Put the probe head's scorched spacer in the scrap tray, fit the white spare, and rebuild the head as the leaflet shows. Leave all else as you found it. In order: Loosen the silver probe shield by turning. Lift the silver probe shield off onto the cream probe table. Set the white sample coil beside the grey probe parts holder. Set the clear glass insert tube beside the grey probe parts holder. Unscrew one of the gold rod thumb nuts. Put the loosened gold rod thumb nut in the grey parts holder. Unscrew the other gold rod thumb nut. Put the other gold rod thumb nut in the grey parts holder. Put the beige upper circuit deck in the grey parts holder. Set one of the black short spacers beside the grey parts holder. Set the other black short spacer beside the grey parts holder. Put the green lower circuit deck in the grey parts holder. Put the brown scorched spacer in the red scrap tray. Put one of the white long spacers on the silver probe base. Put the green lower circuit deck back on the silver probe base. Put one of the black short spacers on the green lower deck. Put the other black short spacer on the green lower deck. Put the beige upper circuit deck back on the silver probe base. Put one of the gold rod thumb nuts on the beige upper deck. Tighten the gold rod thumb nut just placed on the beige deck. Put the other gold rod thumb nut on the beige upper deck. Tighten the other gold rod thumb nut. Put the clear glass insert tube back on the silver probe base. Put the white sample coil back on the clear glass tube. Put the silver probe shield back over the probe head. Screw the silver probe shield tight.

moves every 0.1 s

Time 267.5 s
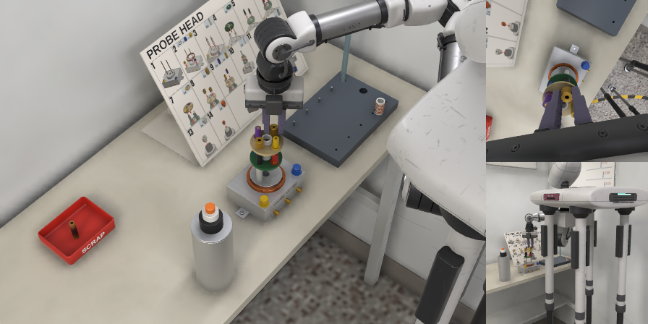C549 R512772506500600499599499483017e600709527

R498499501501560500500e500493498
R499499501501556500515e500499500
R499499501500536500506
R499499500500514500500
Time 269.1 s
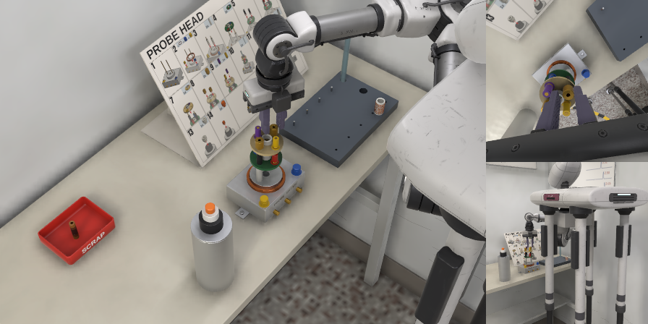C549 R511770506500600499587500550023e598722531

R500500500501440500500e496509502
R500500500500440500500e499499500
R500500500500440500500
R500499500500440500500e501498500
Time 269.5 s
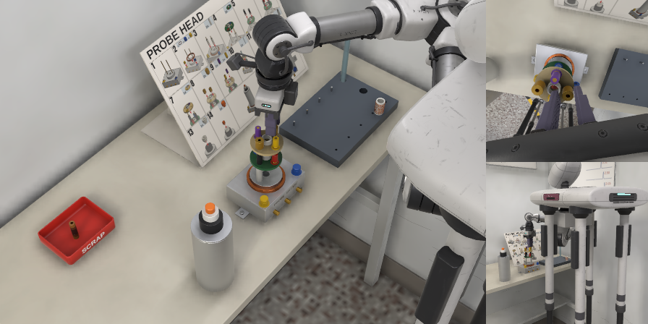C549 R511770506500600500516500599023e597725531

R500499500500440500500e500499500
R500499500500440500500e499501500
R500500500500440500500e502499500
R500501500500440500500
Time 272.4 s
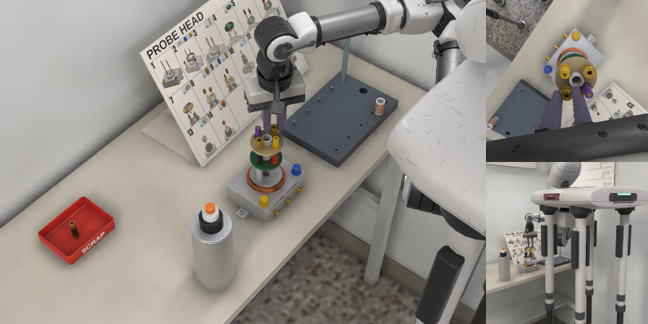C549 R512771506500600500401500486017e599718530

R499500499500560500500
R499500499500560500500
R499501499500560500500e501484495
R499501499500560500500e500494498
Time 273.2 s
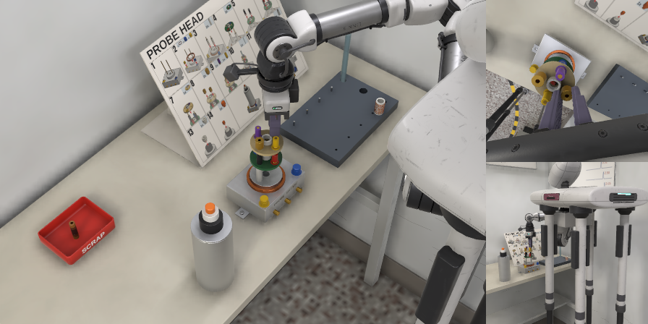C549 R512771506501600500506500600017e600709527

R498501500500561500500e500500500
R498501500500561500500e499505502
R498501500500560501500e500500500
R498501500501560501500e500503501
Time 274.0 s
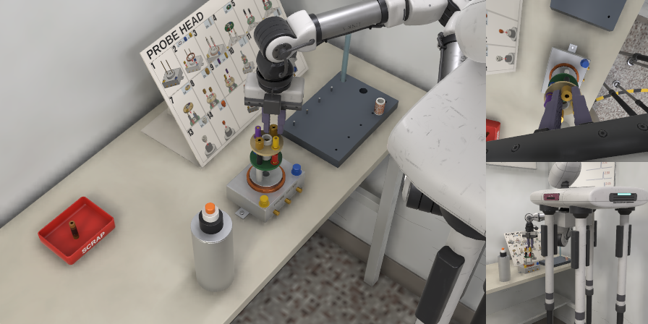C549 R512771506500600500599500484017e599709527

R499501501501561500500e501499500
R499501501501557500515
R499501501500536500506
R499500501500513500500
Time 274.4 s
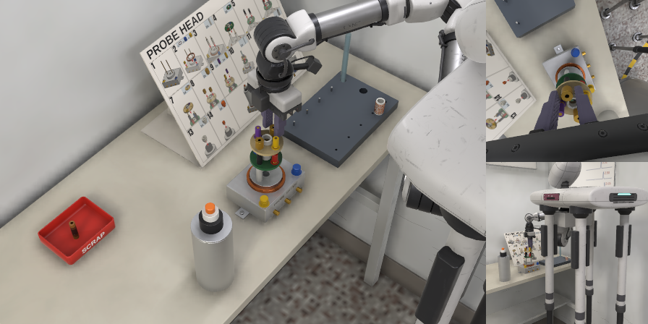C549 R512771506500600500560500420031e599706526

R500500501
hold
hold
R500499500500496500500
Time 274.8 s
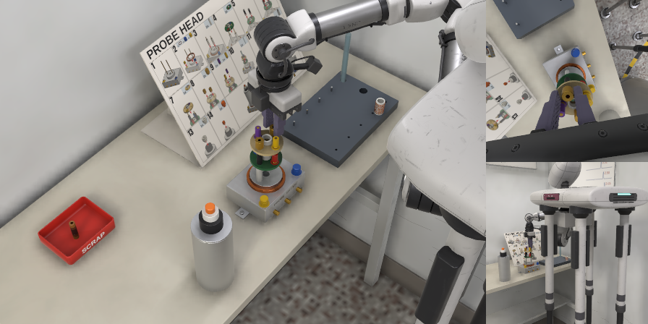C549 R512771506500600500561500421023e600706525

R500497500500476500500
R500495500500454500500
R500497500500444500500e498522508
R500499501500442500500
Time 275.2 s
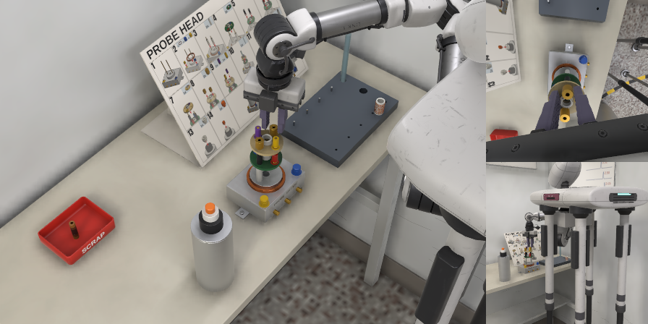C549 R512770506500600500597500474023e599711528

R500500501500441500500
R500500500500441500500
R500501500500441500500e496523506
R500500500500441500500
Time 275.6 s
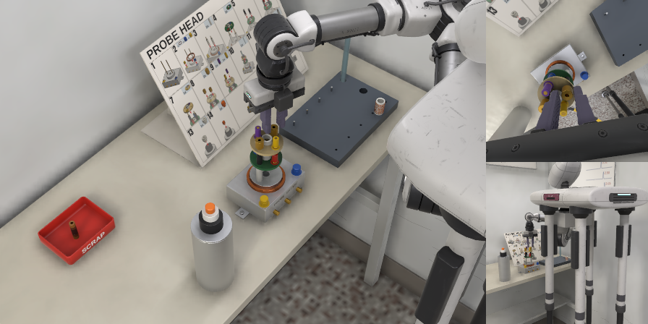C549 R512770506500600500582500557023e598721530

R500500500500442500500
R500500500500442500500e499504501
R500501500500441500500e500500500
R500501500500441500500
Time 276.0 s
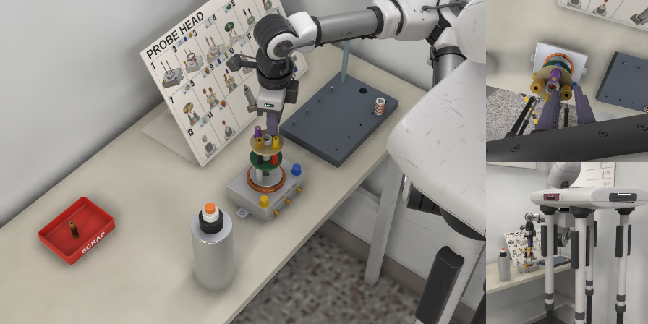C549 R512770506500600500510500600023e598724531

R500500500500441500500e500500500
R500500500500442500500e501499500
R500500500500442500500e501499500
R499502499499441500500e502498500
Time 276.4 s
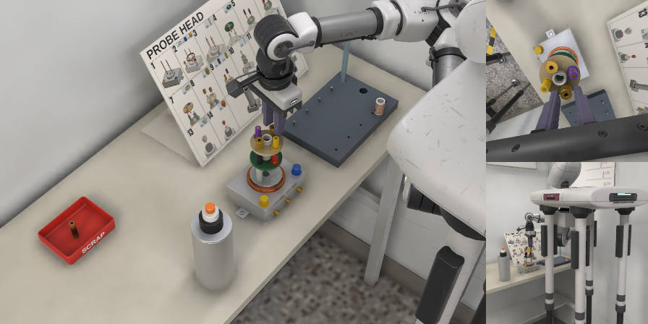C549 R512770506500600500431500572023e597725531

R500503500500441500500
R501503500500445500489
R500503499500464500500e498506501
R500502500500485500500e501495499
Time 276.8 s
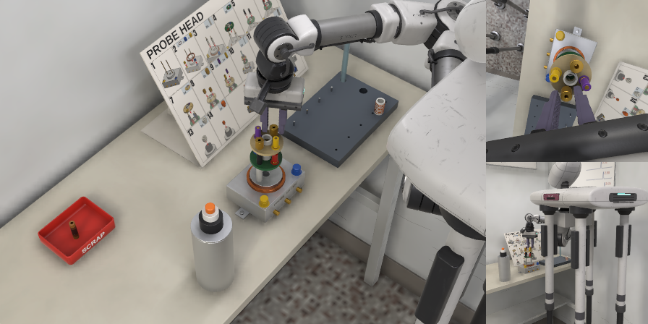C549 R512771506500600500402500518023e597727532

R500500500500496500500
hold
hold
hold
hold
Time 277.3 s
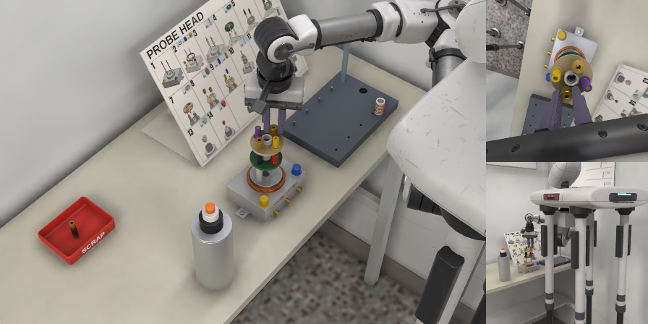C549 R512771506500600500401500514017e597726532

R500500500500523500500
R500500500500545500500
R500500500500555500500
R499500500500555500500
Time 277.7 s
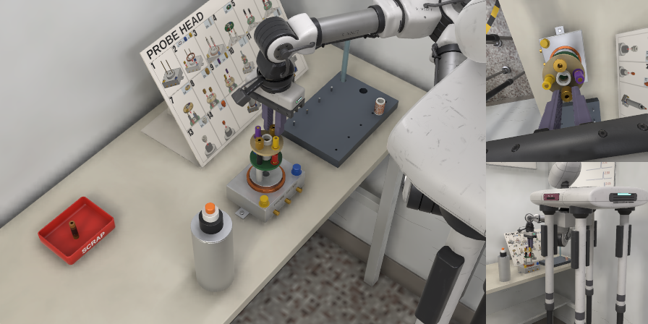C549 R512771506500600500428500570017e598721530

R499500500500555500500
R499500500500554500500
R499500500500547500500
R499500500500540500500
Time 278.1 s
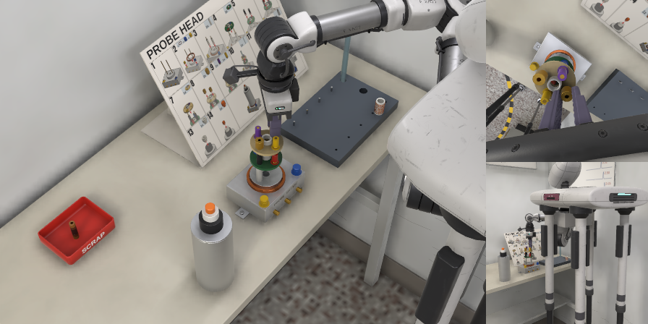C549 R512771506500600500493500600017e600714528

R499500500500537500500
R499500500500537500500
R499499500500537500500e498495498
R499499500500537500500e500505502
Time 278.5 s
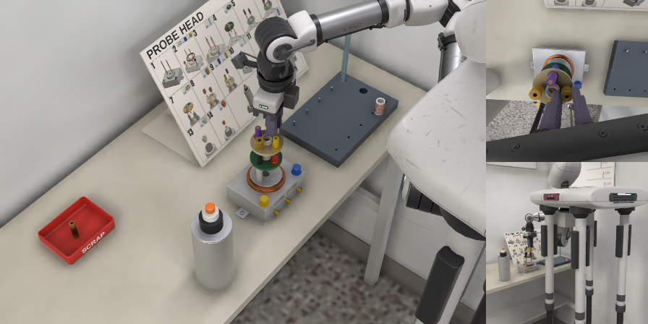C549 R512771506500600500546500589017e600709527

R499499500500536500500
R499499500500536500500e500494498
R499499500500537500500e499503501
R499499500500537500500e499503501
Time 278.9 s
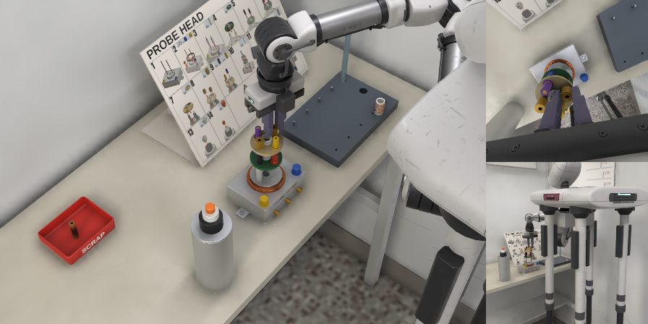C549 R512771506500600499585500552017e600710527

R499499500500536500500
R499499500501535500500e500496499
R500499499501527500500e499505502
R499499499500518500500e499507503
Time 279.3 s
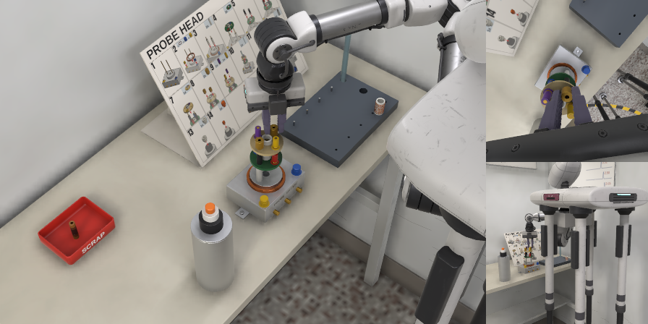C549 R512771506500600500599500511017e600709527

R500500500500494500500e500497499
hold
hold
hold
hold
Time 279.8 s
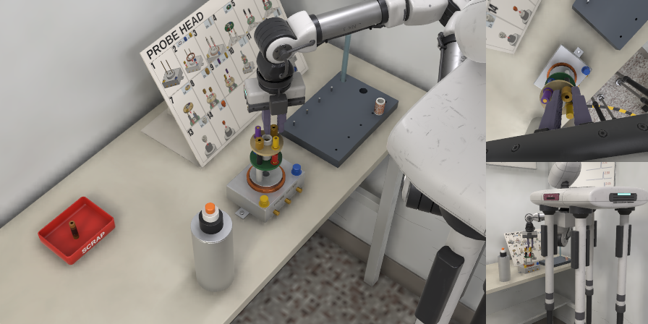C549 R512771506500600500598500518017e600709527

R500500500500521500500e500504501
R500500500500539500515e501505502
R500500500500530500508
R500500500500512500500
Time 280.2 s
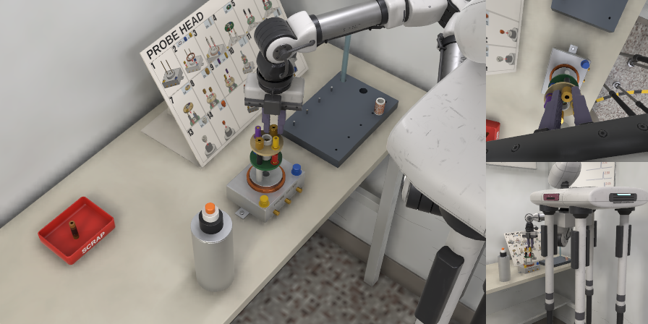C549 R512771506500600500598500483017e600710527

hold
R500499500
R500492501500499500496
R501485503
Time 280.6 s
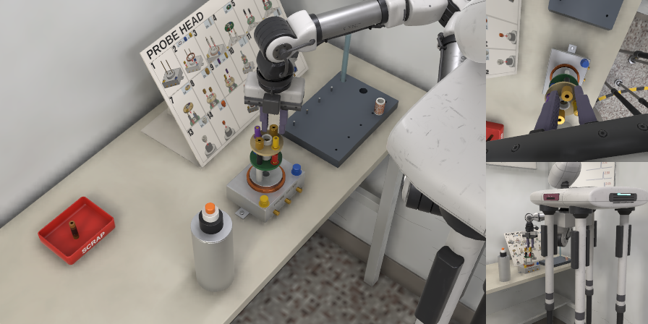C549 R512771506500600500598500480025e600709527

R507482513500498500500
R513482524500496500500
R520485536500493500500
R523489543500489500500
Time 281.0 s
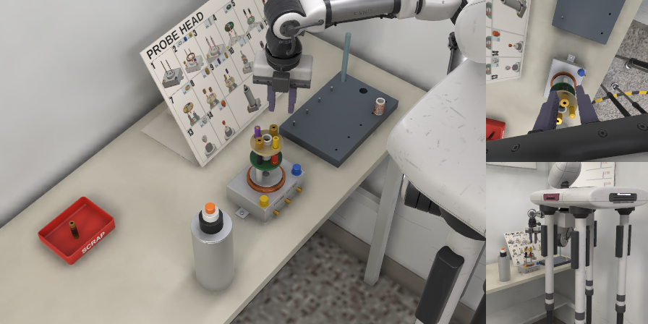C549 R517763515500600500599500487027e607708524

R526493546500485500500e527517496
R527495546500482500500
R527498546500479500500
R527499547501476499500
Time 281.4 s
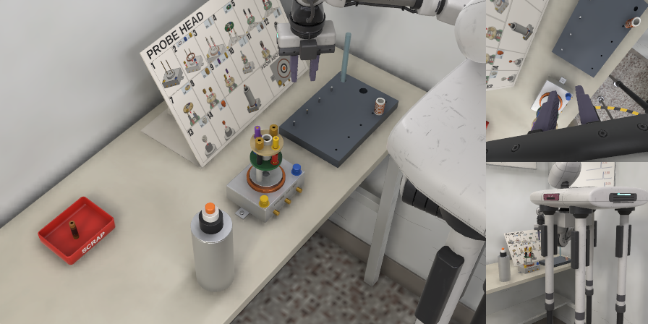C549 R529760535499600500599501512027e618716522

R526501548501474499500e514506495
R526503549500474500500e513499493
R527504548500474500500
R527505547501475500500
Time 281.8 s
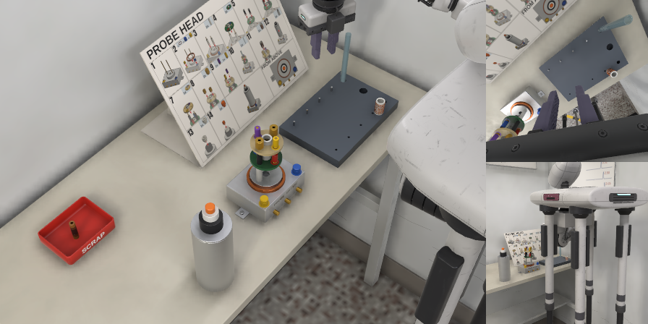C549 R541761555500600499588500548027e623718520

R526507548501478500500
R525508548501481500500
R524512546500485500500
R523516542501488499500
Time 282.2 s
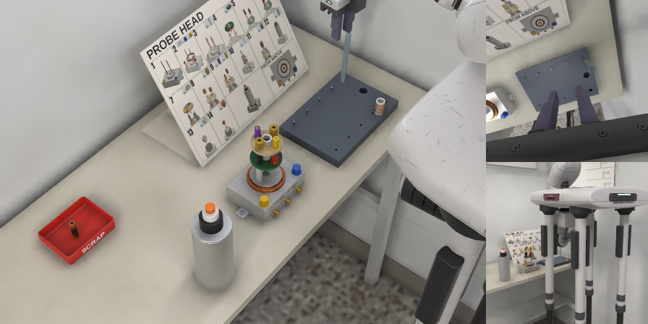C549 R553765575500600499571501571027e624723521

R516517530501492499500
R508514517501495500500
R502509507
R500503502
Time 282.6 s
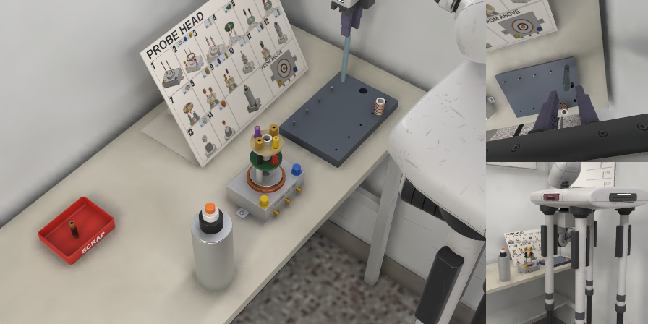C549 R558771583500600500564500577027e623726522

hold
hold
R499508501
R499516501
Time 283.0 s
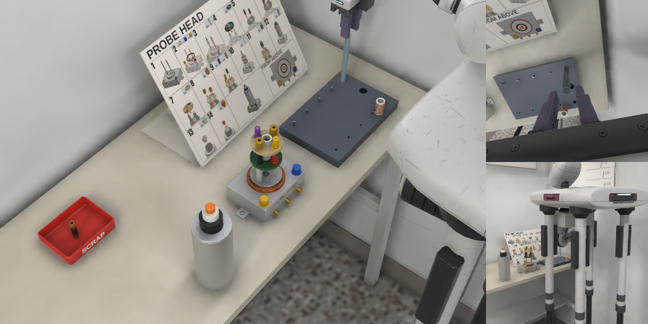C549 R558773584500600500564500576027e623726522

R499519501
R500516502
R500510501
R500505500
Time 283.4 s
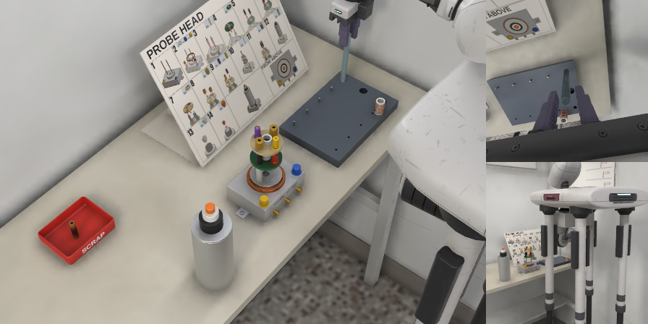C549 R558779584500600500564500577027e623730522

R500502500
hold
R500500500500500500482
R500500500
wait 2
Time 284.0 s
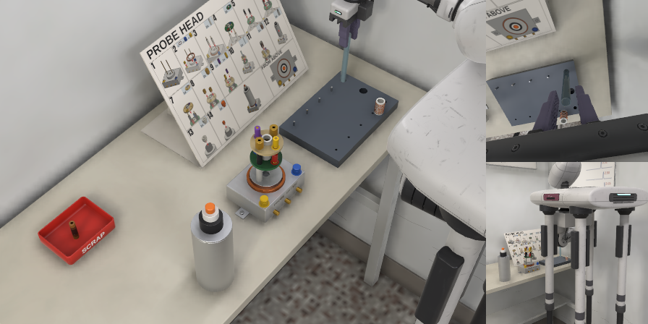C549 R558779584500600500564500577022e623730522

hold
hold
hold
hold
R499489500
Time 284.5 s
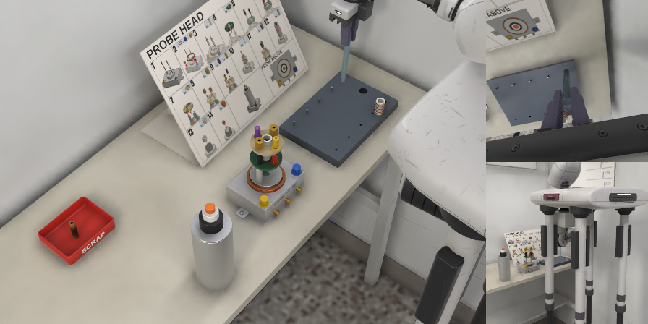C549 R558779584500600500564500576013e623730522

R498477500
R496463496
R494455490
R490454480e499467493
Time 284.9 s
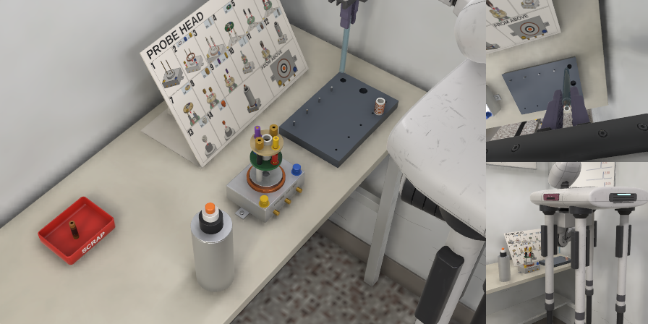C549 R556763581500600501564499577013e622723522

R486458471e499465491
R482464466e499472492
R479469463
R476472459
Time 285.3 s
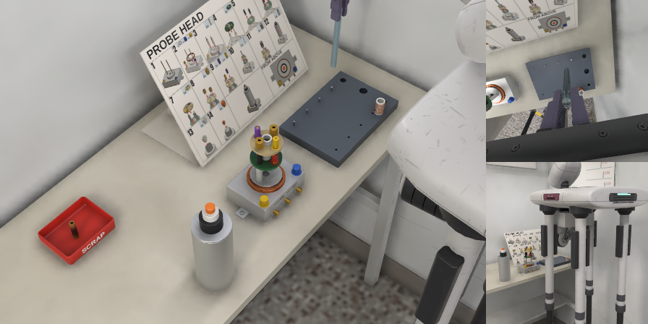C549 R547747567500600501564499576013e621710518

R474473455
R474475454
R474477454
R473480455e486491502
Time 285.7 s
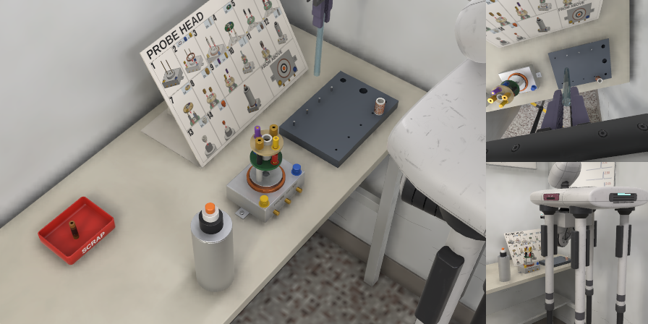C549 R536737547500600501564499576013e618702517

R472482455e483492504
R473485455
R475487455
R475490454
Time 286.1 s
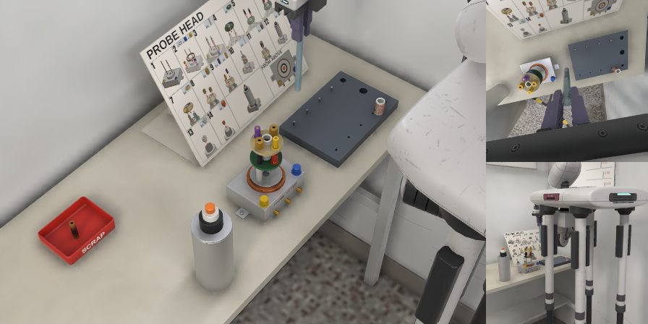C549 R525731531501600501564499576013e611697517

R474493452e477490502
R474496451e474495505
R475499453e469504511
R477504458e471504510
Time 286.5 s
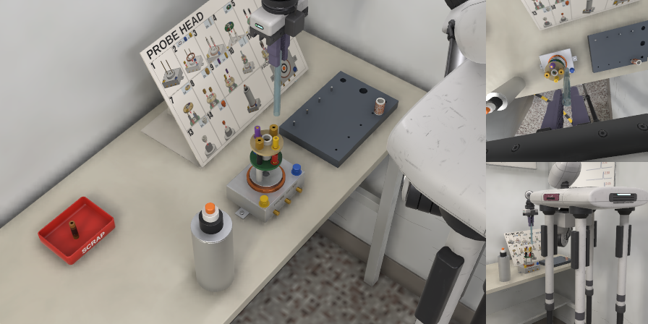C549 R512729508500600501564499577013e600695520

R481511467
R489516482
R496517494
R500511500
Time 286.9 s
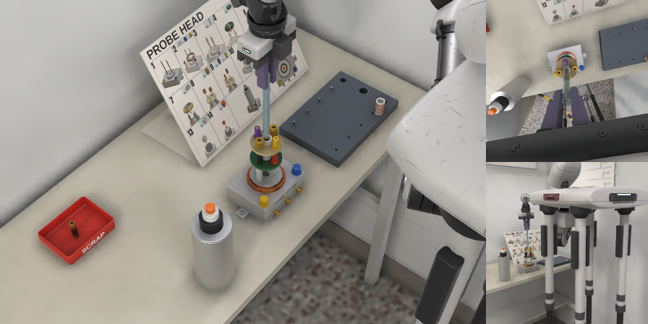C549 R508736502500600500564499576013e594695522

R500504501
hold
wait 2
R501499499
hold
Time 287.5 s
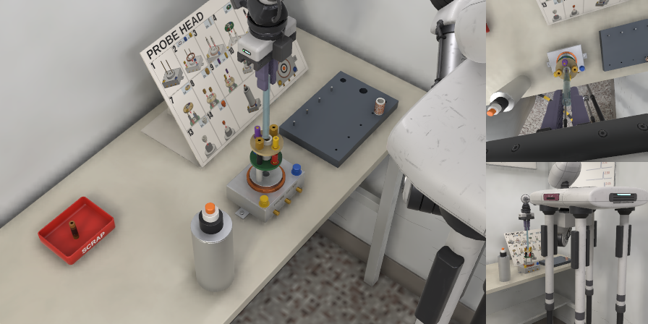C549 R508736502500600500564500576013e594696522

R501501499
R500502499
R500503499
R500503500
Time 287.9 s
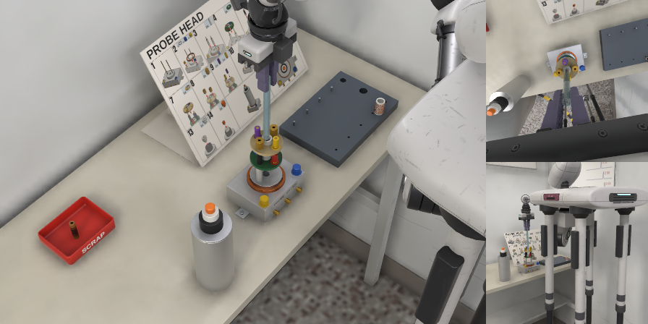C549 R508737501500600500564500577013e594696522

R500503500
R500504500
R500506500
R500506500
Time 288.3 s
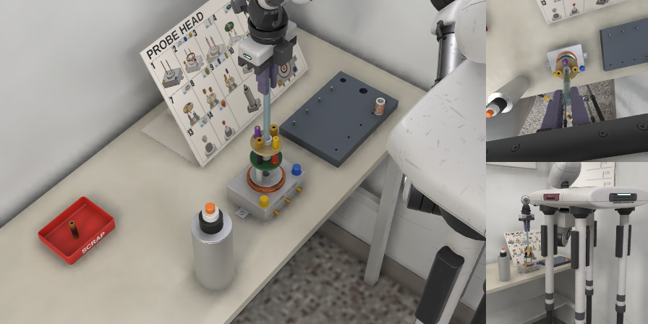C549 R508739501500600500564499577013e594697522

R500506501
R499505501
R499505501
R499505501
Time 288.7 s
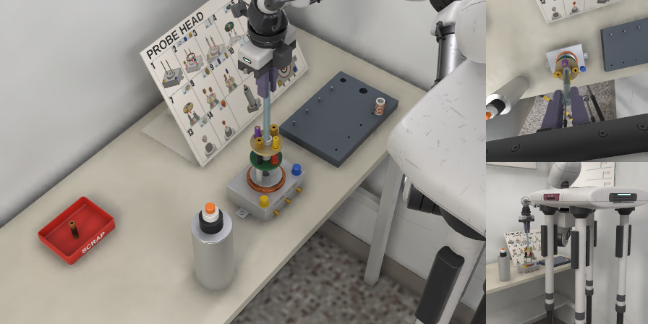C549 R508741502501600500564500577013e594698523

R500505501
R500506501
R500506501
R499506501
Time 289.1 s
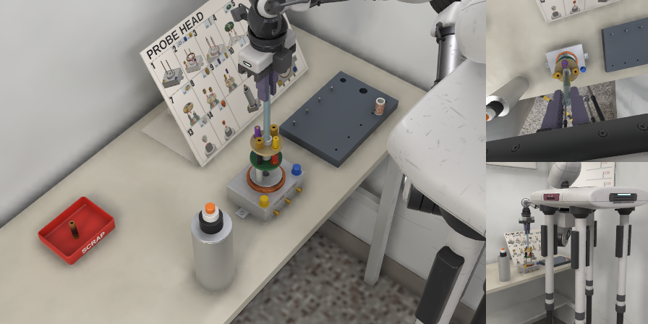C549 R508743502501600500564500577013e594699523

R499506501
R499506501
R499505501
R499505501
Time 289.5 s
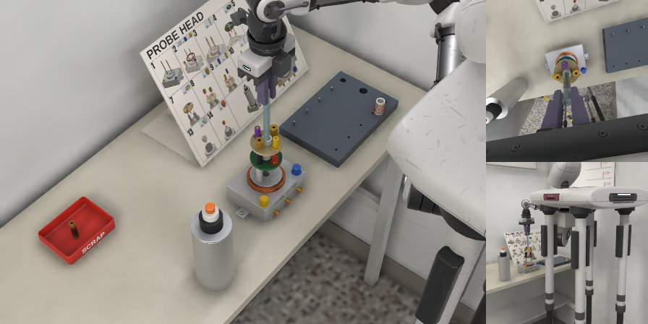C549 R508746502501600500564500577013e594700524

R500506501
R500506501
R500506501
R500506500
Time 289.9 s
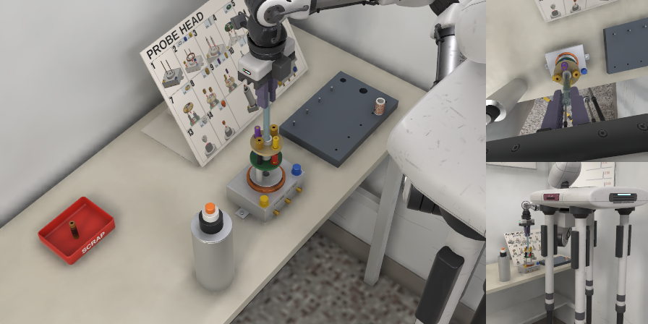C549 R508748502500600500564500576013e595701524

R500506500
R500500500500500500500
hold
hold
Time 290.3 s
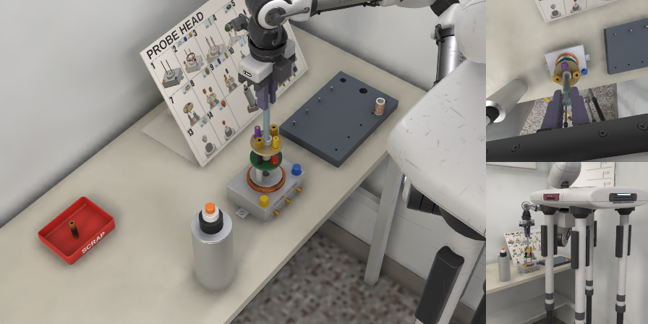C549 R508749502500600500565500576013e595701524

hold
hold
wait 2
R499500501
R499501501
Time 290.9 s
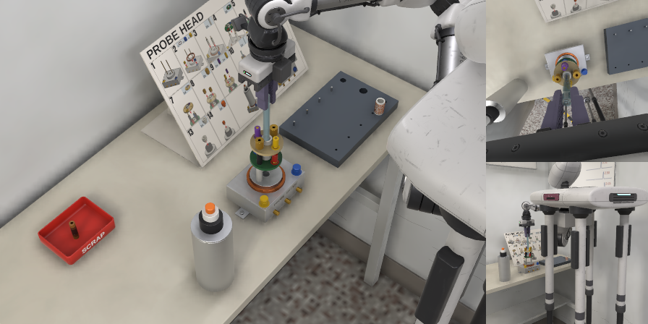C549 R508749502500600500564500576013e595701524

R500502501501499500500
R500503501
R499504501
R499503501
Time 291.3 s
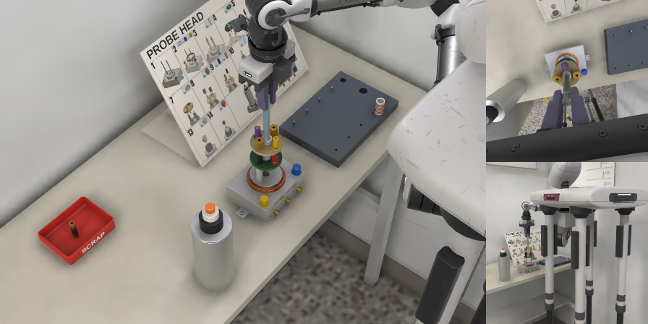C549 R508749502500600500564500577013e595701524

R500502501
hold
hold
R501502501
hold
